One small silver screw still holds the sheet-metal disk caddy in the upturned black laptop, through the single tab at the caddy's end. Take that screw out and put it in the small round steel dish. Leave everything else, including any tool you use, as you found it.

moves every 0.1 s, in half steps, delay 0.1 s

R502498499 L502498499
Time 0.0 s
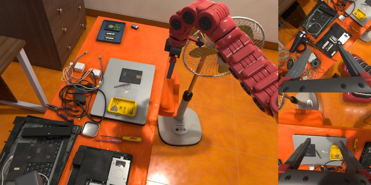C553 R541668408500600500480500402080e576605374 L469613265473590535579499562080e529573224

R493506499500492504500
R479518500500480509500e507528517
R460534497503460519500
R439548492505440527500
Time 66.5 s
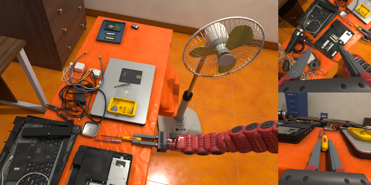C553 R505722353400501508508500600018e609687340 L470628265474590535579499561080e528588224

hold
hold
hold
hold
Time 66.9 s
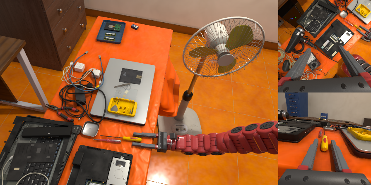C553 R506722353400501508508500600036e609687340 L470628265474590535579499561080e528588224

R503494501
R511484499499500498500
R519470501500502496524
R530458502500502491500
R538452500499500482500
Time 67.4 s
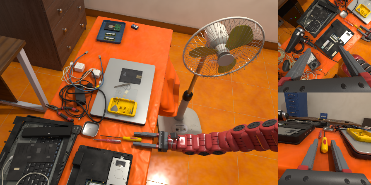C553 R506720353400502509509500600043e611687342 L469628265474590535579499561080e528588224

R544450497497498479530
R547450495498496476500
R550452491498494476500e574468510
R551450488498494476500e569476485
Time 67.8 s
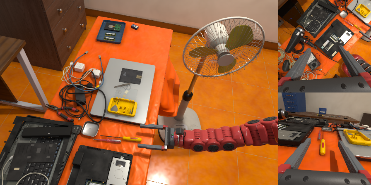C553 R512713354401513511511500599080e624683346 L470628265474590535579499561080e528588224

R548450488497494479500e560484468
R545452491498494483500e548492454
R533462494498494488500e530492468
Re517492489
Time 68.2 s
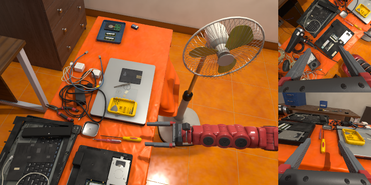C553 R519706353403524510511500599080e633681340 L470628265474590535579499561080e528588224

hold
hold
hold
hold
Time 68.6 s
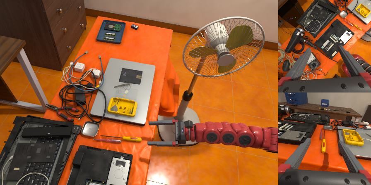C553 R521704352404526508508500600080e635680337 L469628265474590535579499561080e528588224

hold
hold
hold
hold
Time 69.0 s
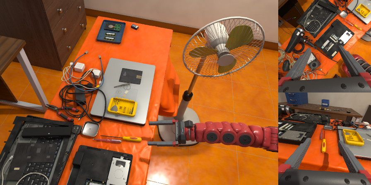C553 R521704352404526507508500600080e636680338 L470628265474590535579499561080e528588224

hold
hold
hold
hold
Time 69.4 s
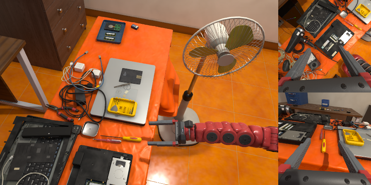C553 R521704352404526507508500600080e636680338 L470628265474590535579499561080e528588224

hold
hold
hold
hold
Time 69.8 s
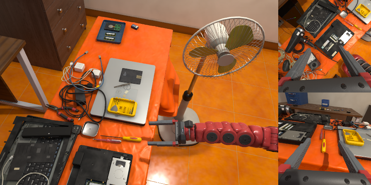C553 R521704352404526507508500600080e636680338 L470628265474590535579499561080e528588224

done
